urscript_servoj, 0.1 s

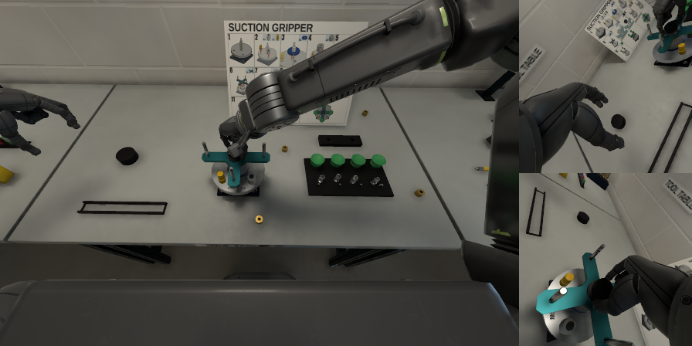R joints 121 18 -118 120 71 -40 68, 418 60 130, -1 -2 -100, 68 73 -2, 19, tips 11 18 104, 13 62 105, 6 37 56, -8 34 51, -17 33 45. L joints 125 102 -99 121 100 -79 -4, 381 401 221, 0 0 -100, -91 42 0, 64, tips 12 -1 105, 20 -78 105, 5 -78 105, -9 -34 56, -18 -33 50. Torso joints 686. Base. Head 0 57. Camera 123 3 493, 54 0 -84, 0 -100 0
servoj([2.1156, 0.3087, -2.0627, 2.0990, 1.2414, -0.7051, 1.1911]) # right
rq_move(196) # right
set_thumb([0.011, 0.018, 0.104]) # right
set_index([0.013, 0.062, 0.105]) # right
set_middle([0.006, 0.037, 0.056]) # right
set_ring([-0.008, 0.034, 0.051]) # right
set_little([-0.017, 0.033, 0.045]) # right
servoj([2.1829, 1.7877, -1.7251, 2.1120, 1.7422, -1.3725, -0.0666]) # left
rq_move(52) # left
set_thumb([0.012, -0.001, 0.105]) # left
set_index([0.020, -0.078, 0.105]) # left
set_middle([0.005, -0.078, 0.105]) # left
set_ring([-0.009, -0.034, 0.056]) # left
set_little([-0.018, -0.033, 0.050]) # left
set_torso([0.686])
set_base([0.000, 0.000, 0.0000])
set_head([0.0011, 0.9990])

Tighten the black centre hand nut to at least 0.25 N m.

servoj([2.1157, 0.2689, -2.0359, 2.1285, 1.1354, -0.8601, 1.4923]) # right
rq_move(244) # right
set_thumb([0.015, 0.032, 0.101]) # right
set_index([0.015, 0.045, 0.101]) # right
set_middle([0.006, 0.037, 0.054]) # right
set_ring([-0.008, 0.034, 0.049]) # right
set_little([-0.017, 0.033, 0.044]) # right
servoj([2.1834, 1.7881, -1.7245, 2.1128, 1.7422, -1.3728, -0.0662]) # left
rq_move(51) # left
set_index([0.019, -0.078, 0.105]) # left
set_base([0.000, 0.000, -0.0004])
